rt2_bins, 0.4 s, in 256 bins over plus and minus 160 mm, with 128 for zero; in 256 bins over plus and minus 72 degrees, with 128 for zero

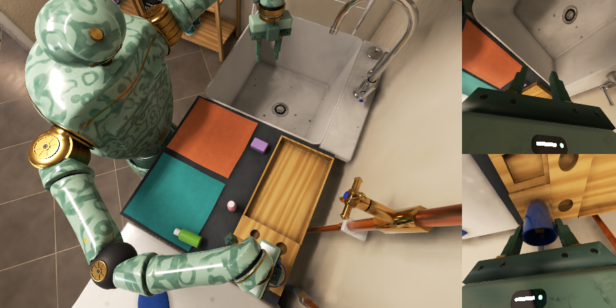R 714 -260 89, 37 -2 -93, 3 100 -1, 63. L 454 298 189, 10 -15 -98, 82 57 0, 45. Base. Camera 603 -226 745, -18 30 -94, 90 44 -3

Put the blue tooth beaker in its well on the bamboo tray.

0 128 128 121 128 128 128 153 128 128 128 128 128 128 152 128 128 128
